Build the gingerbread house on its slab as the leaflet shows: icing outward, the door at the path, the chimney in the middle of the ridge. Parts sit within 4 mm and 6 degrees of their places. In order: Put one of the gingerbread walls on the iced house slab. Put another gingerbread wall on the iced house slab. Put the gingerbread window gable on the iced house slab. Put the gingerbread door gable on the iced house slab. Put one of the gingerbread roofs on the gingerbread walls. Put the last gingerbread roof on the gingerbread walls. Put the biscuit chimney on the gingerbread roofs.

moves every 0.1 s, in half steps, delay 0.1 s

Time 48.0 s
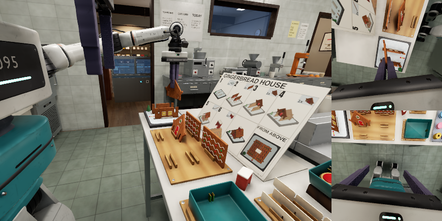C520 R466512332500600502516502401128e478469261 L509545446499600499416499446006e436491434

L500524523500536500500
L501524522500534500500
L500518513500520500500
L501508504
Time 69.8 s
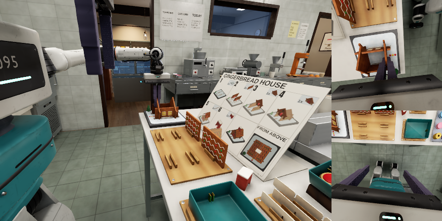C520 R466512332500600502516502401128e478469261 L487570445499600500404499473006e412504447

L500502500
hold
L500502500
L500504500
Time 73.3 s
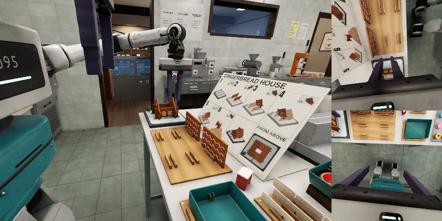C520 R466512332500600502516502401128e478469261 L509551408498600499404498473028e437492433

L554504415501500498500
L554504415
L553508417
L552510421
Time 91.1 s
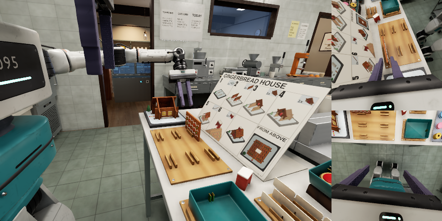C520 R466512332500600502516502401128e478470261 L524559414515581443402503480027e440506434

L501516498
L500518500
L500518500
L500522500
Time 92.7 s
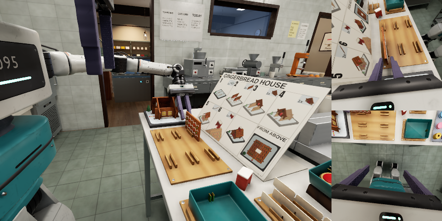C520 R466512332500600502516502401128e478469261 L525575413516577438403500475027e441514434

hold
hold
L499500502500500500491
hold
L500500500
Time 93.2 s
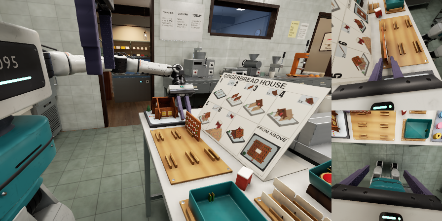C520 R466512332500600502516502401128e478469261 L525576413516577438403500475027e441514434

hold
L500500500500500500492
hold
L500500500500500500496
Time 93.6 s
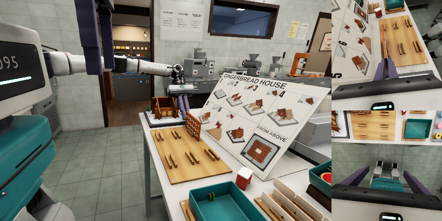C520 R466512332500600502516502401128e478469261 L525576413516577438403500475010e441514434

hold
L500500500500500500497
hold
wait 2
L500492500
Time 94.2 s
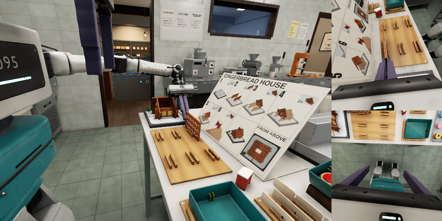C520 R466512332500600502516502401128e478469261 L525576413516577438403500474005e441514434

L501484498
L501480498
L500480500
L500480500
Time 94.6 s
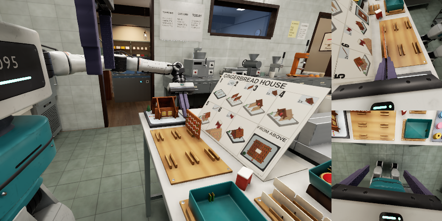C520 R466512332500600502516502401128e478469261 L525572413516577438403500474005e441512434

L500482500
L500490500
L500496500
hold
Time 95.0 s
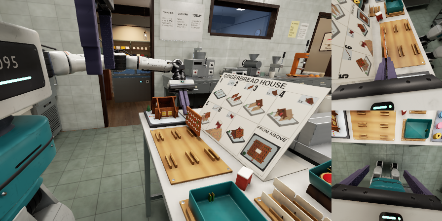C520 R466512332500600502516502401128e478469261 L525569413516577438403500474005e441511434

hold
L491488497
L480478495
L476472496500496500500
L475472498500490500500
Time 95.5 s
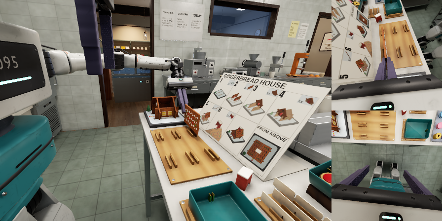C520 R466512332499600502516502401128e478469261 L522566412517577438403500474005e438510436

L477474500498482499500
L477476500498476499500
L478478501500474500500
L478480501499474502500
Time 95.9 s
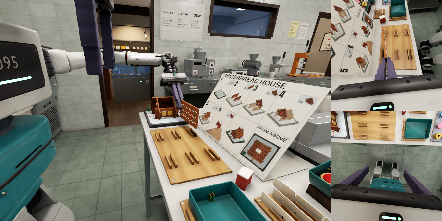C520 R466512332499600502516502401128e478470261 L517561412526577442409500459005e425507443

L476482502497474501500
L476484502498474499500
L475486504498474499500
L475484504498474499500
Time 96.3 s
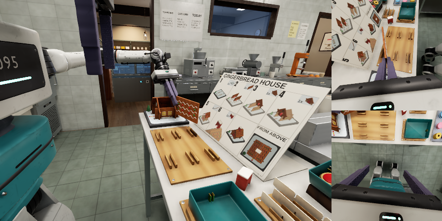C520 R466512332499600502516502401128e478470261 L512557413538577448419500441005e412507447

L477484505492474499500
L477486505484474498500
L476488506482474498500
L476488506482474498500
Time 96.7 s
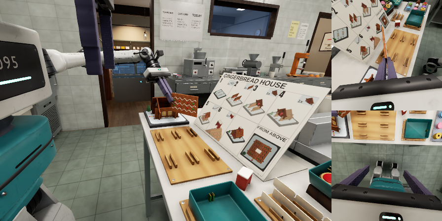C520 R466512332499600502516502401128e478470261 L507554414549572451433495426005e399509449

L476488506484474498500
L476490506483474500500
L478490507481474500500
L478492509480474501500
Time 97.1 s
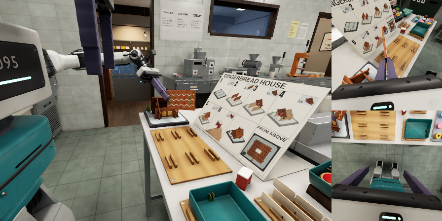C520 R466512332499600502516502401128e478470261 L502551415560565453450485415005e387512449

L478494509480474501500
L478496509482474502500
L478498509482476504500e460520488
L480500510479476505500e465520490
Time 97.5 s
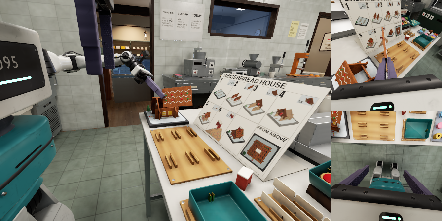C520 R466512332499600502516502401128e478470261 L497550417568560458468472409005e376515448

L481500512479476505500e464512489
L480502514481476506500
L483502513480476508500
L485504514480476508500
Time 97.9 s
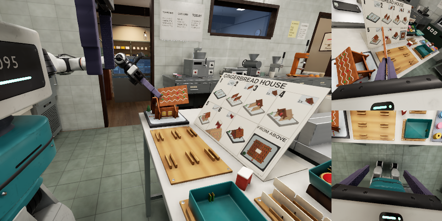C520 R466512332499600502516502401128e478470261 L492550420573557462487456411005e368518445

L486506514480476508500
L486506514480478510500
L485508514480478510500
L486508514480480510500
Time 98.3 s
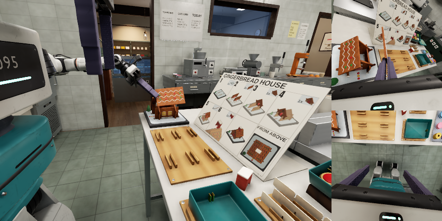C520 R466512332499600502516502401128e478469261 L489552423575556466507443418005e363518443

L488508515481484506500
L490508516482490504500
L492510516485496501500
L495510515490498499500e493514495
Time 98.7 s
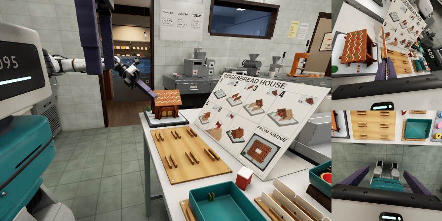C520 R466512332500600502516502401128e478469261 L486553426576555466518432429005e360518441

L496512516
L496516516
L498518518
L500514519
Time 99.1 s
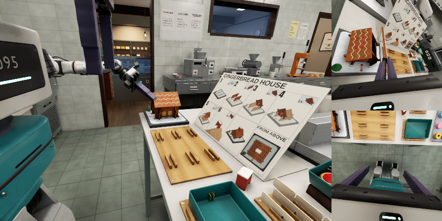C520 R466512332500600502516502401128e478469261 L485557430577553465518430431005e359520441

L502510513
L502508507
L501506503
L499506502
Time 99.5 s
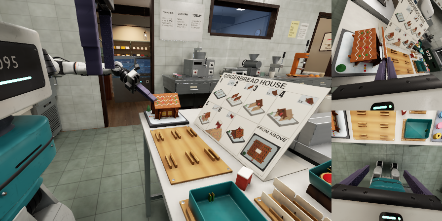C520 R466512332500600502516502401128e478469261 L486559432577553465518430431005e360521441

L499508502
L501508504
L501506504
L499506502
